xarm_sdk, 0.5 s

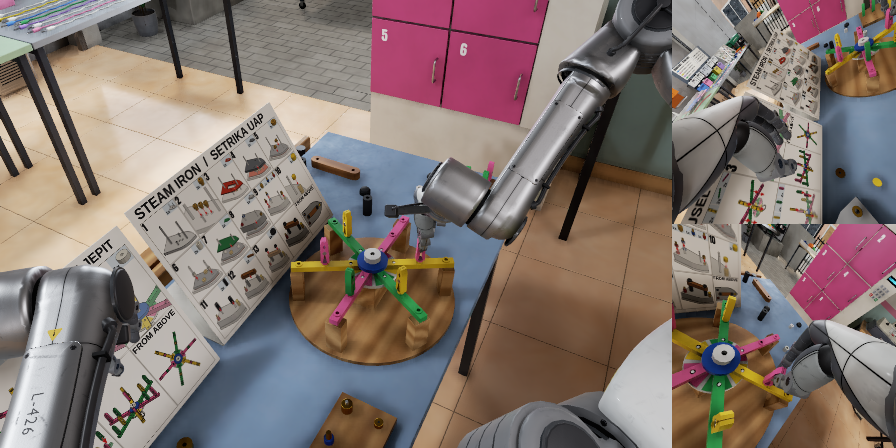R 552 8 151, 3 -3 -100, 87 -49 4, 0, tips 17 39 134, 18 61 135, 7 49 68, -11 46 60. L 484 533 243, 0 0 -100, -92 40 0, 32, tips 15 -27 134, 25 -75 135, 7 -75 135, -11 -44 71. Base. Camera -8 464 804, 68 -34 -66, -46 -89 -2
right.set_servo_cartesian([551.7, 7.8, 150.6, 177.6, 0.4, 60.4])
right.set_gripper_position(0)
right.move_thumb(16.7, 39.0, 133.9)
right.move_index(17.8, 60.8, 135.4)
right.move_middle(6.8, 48.7, 67.9)
right.move_ring(-10.9, 46.4, 59.9)
left.set_servo_cartesian([484.3, 532.7, 243.3, -179.9, 0.0, -113.6])
left.set_gripper_position(264)
left.move_thumb(14.6, -26.5, 134.2)
left.move_index(25.3, -74.8, 135.1)
left.move_middle(6.7, -75.2, 135.4)
left.move_ring(-10.8, -43.6, 71.4)
base.move(0.0, 0.0, 0.0)

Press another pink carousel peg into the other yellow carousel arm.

right.set_servo_cartesian([551.0, 7.5, 151.7, 177.6, 0.4, 60.4])
right.move_thumb(17.1, 46.4, 131.5)
right.move_index(18.8, 53.2, 132.3)
right.move_middle(6.7, 48.6, 67.7)
right.move_ring(-10.8, 46.2, 60.2)
left.set_servo_cartesian([483.6, 532.6, 243.8, -179.8, 0.1, -113.6])
left.set_gripper_position(263)
left.move_thumb(14.4, -25.8, 134.2)
left.move_index(25.3, -74.0, 135.1)
left.move_middle(6.7, -75.6, 135.4)
left.move_ring(-10.8, -43.6, 71.5)
base.move(-0.1, 0.2, 0.0)
